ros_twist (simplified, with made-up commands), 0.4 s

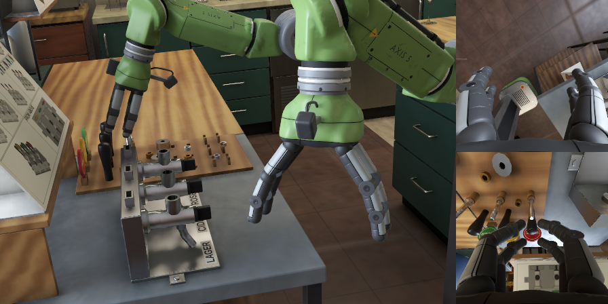R 670 -202 126, 39 1 -92, -1 100 1, 18, tips 18 -17 147, 18 17 147, -18 17 147, -18 -17 146. L 422 360 169, 11 16 -98, 84 -54 0, 126, tips 18 74 147, 18 -74 147, -18 -74 147, -18 74 147. Base. Camera 607 924 501, -13 -92 -38, -98 17 -7

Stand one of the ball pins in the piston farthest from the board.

right_twist: {linear: {x: -0.003, y: 0.002, z: -0.051}, angular: {x: -0.02, y: 0.01, z: 0.00}}
right_gripper: {position: 0.019}
right_thumb: {thumb_x: 0.000, thumb_y: 0.000, thumb_z: 0.000}
right_index: {index_x: 0.000, index_y: 0.000, index_z: 0.000}
right_middle: {middle_x: 0.000, middle_y: 0.000, middle_z: 0.000}
right_ring: {ring_x: 0.000, ring_y: 0.000, ring_z: 0.000}
left_twist: {linear: {x: 0.000, y: 0.000, z: 0.000}, angular: {x: 0.00, y: 0.00, z: 0.00}}
left_gripper: {position: 0.126}
left_thumb: {thumb_x: 0.000, thumb_y: 0.000, thumb_z: 0.000}
left_index: {index_x: 0.000, index_y: 0.000, index_z: 0.000}
left_middle: {middle_x: 0.000, middle_y: 0.000, middle_z: 0.000}
left_ring: {ring_x: 0.000, ring_y: 0.000, ring_z: 0.000}
cmd_vel: {linear: {x: 0.000, y: 0.000}, angular: {z: 0.000}}
